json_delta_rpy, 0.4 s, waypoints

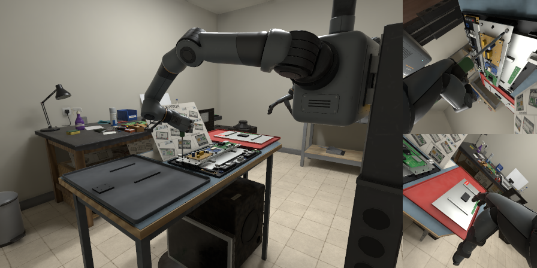R 469 -516 183, 0 0 -100, 98 21 0, 96, tips 17 -26 116, 31 121 114, 6 122 115, -20 122 111. L 610 130 178, 36 -90 -23, 90 27 33, 0, tips 23 -36 94, 25 -44 67, 6 -39 65, -13 -37 59. Base. Camera -163 804 370, 70 -68 -22, -70 -72 -1

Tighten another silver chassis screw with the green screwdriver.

{"right": {"position": {"x": -0.1, "y": 0.2, "z": -0.4}, "rotation": {"roll": -0.2, "pitch": 0.1, "yaw": -0.3}, "thumb": {"thumb_x": -0.2, "thumb_y": -3.4, "thumb_z": -1.8}, "index": {"index_x": -0.5, "index_y": -0.3, "index_z": 0.5}, "middle": {"middle_x": 0.0, "middle_y": 0.0, "middle_z": 0.1}, "ring": {"ring_x": -0.4, "ring_y": -0.2, "ring_z": 0.1}}, "left": {"position": {"x": 17.5, "y": 10.8, "z": 0.0}, "rotation": {"roll": 0.0, "pitch": 0.0, "yaw": 17.3}, "thumb": {"thumb_x": 0.0, "thumb_y": -0.6, "thumb_z": 0.0}, "index": {"index_x": 0.0, "index_y": -1.6, "index_z": -3.6}, "middle": {"middle_x": 0.0, "middle_y": -0.1, "middle_z": -6.3}, "ring": {"ring_x": 0.1, "ring_y": -0.9, "ring_z": -1.0}}, "base": {"forward": 0.0, "left": 0.2, "turn_left": -0.1}}
